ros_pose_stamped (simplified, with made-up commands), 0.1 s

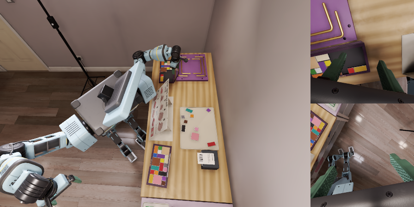R 358 -398 530, 0 0 -100, 0 -100 0, 110. L 29 640 184, 0 1 -100, 30 -95 -1, 64. Base. Camera 690 -109 1310, -41 30 -86, 69 72 -7
right_pose: {position: {x: 0.3581, y: -0.3983, z: 0.5299}, orientation: {x: 1.000, y: 0.000, z: 0.000, w: 0.000}}
right_gripper: {position: 0.1100}
left_pose: {position: {x: 0.0291, y: 0.6404, z: 0.1839}, orientation: {x: -0.988, y: -0.154, z: -0.001, w: 0.004}}
left_gripper: {position: 0.0645}
base: {forward: 0.0000, left: 0.0000, turn_left: 0.000}

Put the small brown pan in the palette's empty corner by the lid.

right_pose: {position: {x: 0.3582, y: -0.3981, z: 0.5300}, orientation: {x: 1.000, y: 0.000, z: 0.000, w: 0.000}}
left_pose: {position: {x: 0.0771, y: 0.6199, z: 0.1895}, orientation: {x: -0.998, y: -0.066, z: -0.002, w: 0.001}}
base: {forward: -0.0001, left: 0.0001, turn_left: 0.000}
